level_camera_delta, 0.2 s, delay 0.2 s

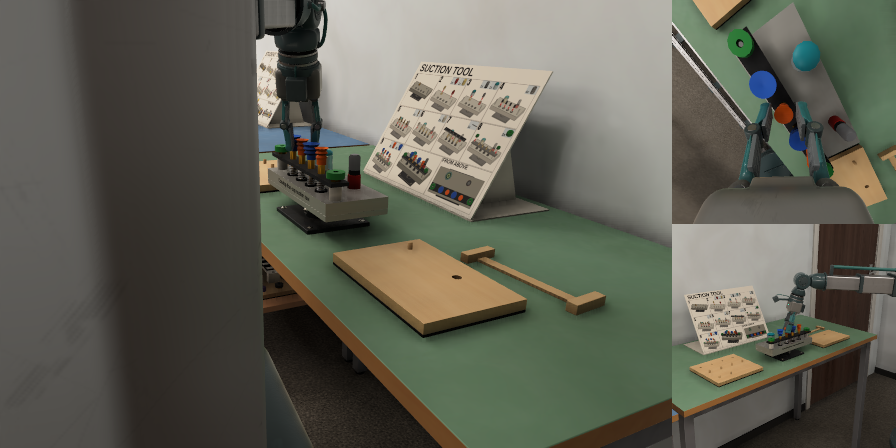R -56 168 960, 3 96 27, 100 -1 -7, 31. Base. Camera 1109, 1 32 95, 100 -2 0

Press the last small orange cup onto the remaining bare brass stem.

R499443498483500501500
